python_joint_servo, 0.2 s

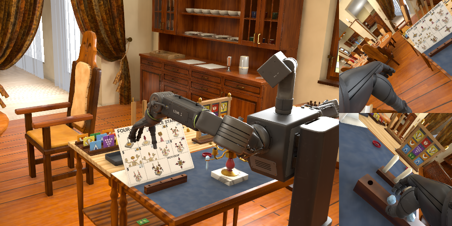R joints 89 94 -121 88 90 -21 2, 414 -576 79, 0 0 -100, 99 -13 0, 34, tips 13 16 104, 20 63 105, 6 63 106, -8 34 55, -18 33 50. L joints 52 126 -38 120 115 -58 6, 341 453 405, 0 0 -100, -100 0 0, 81, tips 13 10 103, 18 -89 104, 3 -90 105, -11 -90 102, -24 -88 86. Torso joints 762. Base. Camera -657 1361 918, 67 -69 -28, -71 -70 3
right.servo_j([1.557, 1.648, -2.105, 1.538, 1.575, -0.374, 0.029])
right.gripper.move(0.034)
right.move_thumb(0.013, 0.016, 0.104)
right.move_index(0.020, 0.063, 0.105)
right.move_middle(0.006, 0.063, 0.106)
right.move_ring(-0.008, 0.034, 0.055)
right.move_little(-0.018, 0.033, 0.050)
left.servo_j([0.901, 2.204, -0.662, 2.101, 2.001, -1.012, 0.110])
left.gripper.move(0.081)
left.move_thumb(0.013, 0.010, 0.103)
left.move_index(0.018, -0.089, 0.104)
left.move_middle(0.003, -0.090, 0.105)
left.move_ring(-0.011, -0.090, 0.102)
left.move_little(-0.024, -0.088, 0.086)
torso.move(0.762)
base.move(0.000, 0.000, 0.000)

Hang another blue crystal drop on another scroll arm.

right.servo_j([1.557, 1.648, -2.105, 1.538, 1.574, -0.374, 0.030])
right.gripper.move(0.022)
right.move_thumb(0.013, 0.024, 0.104)
right.move_index(0.020, 0.054, 0.105)
right.move_middle(0.005, 0.054, 0.106)
right.move_ring(-0.008, 0.034, 0.054)
